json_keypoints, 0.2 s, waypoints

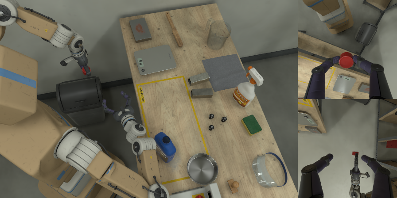R 330 -150 215, 46 83 -30, -88 48 0, 74, tips 0 -46 146, 0 45 147. L 369 46 233, 0 0 -100, 34 94 0, 29, tips 0 20 145, 0 -26 146. Camera -62 -567 1374, 37 22 -90, 54 -84 2
{"right": {"points": [275.1, -250.5, 251.7, 371.4, -173.1, 215.1, 289.1, -127.7, 215.2], "thumb": [0.0, -45.7, 146.0], "index": [0.0, 44.9, 146.5]}, "left": {"points": [368.6, 46.6, 352.5, 377.3, 69.7, 232.5, 360.6, 23.3, 232.5], "thumb": [0.0, 20.5, 144.8], "index": [0.0, -25.5, 146.0]}}

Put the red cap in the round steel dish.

{"right": {"points": [291.2, -199.8, 269.7, 376.8, -115.2, 228.6, 300.0, -79.7, 228.8], "thumb": [0.0, -43.9, 146.0], "index": [0.0, 39.6, 146.6]}, "left": {"points": [369.7, 46.6, 352.5, 375.8, 62.6, 232.5, 364.1, 30.2, 232.5], "thumb": [0.0, -10.6, 128.8], "index": [0.0, 24.4, 114.9]}}
